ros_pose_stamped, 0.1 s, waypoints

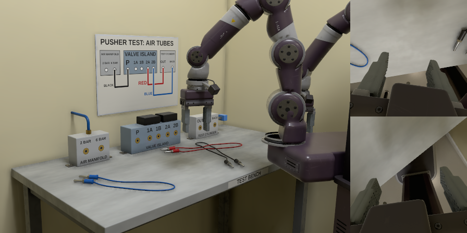R 286 1 95, 0 0 -100, 0 -100 0, 94. L 165 437 148, 1 0 -100, 13 -99 0, 61. Base. Camera -932 766 393, 96 -23 -18, -23 -97 1
right_pose: {position: {x: 0.2860, y: 0.0013, z: 0.0946}, orientation: {x: 1.000, y: 0.000, z: 0.000, w: 0.001}}
right_gripper: {position: 0.0940}
left_pose: {position: {x: 0.1649, y: 0.4369, z: 0.1479}, orientation: {x: -0.998, y: -0.065, z: -0.006, w: 0.001}}
left_gripper: {position: 0.0608}
base: {forward: 0.0000, left: 0.0000, turn_left: 0.000}

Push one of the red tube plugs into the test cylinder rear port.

right_pose: {position: {x: 0.2865, y: 0.0016, z: 0.0941}, orientation: {x: 1.000, y: 0.000, z: 0.000, w: 0.001}}
left_pose: {position: {x: 0.1894, y: 0.4378, z: 0.1411}, orientation: {x: -0.991, y: -0.135, z: -0.020, w: 0.000}}
left_gripper: {position: 0.0519}
base: {forward: 0.0001, left: -0.0001, turn_left: -0.001}
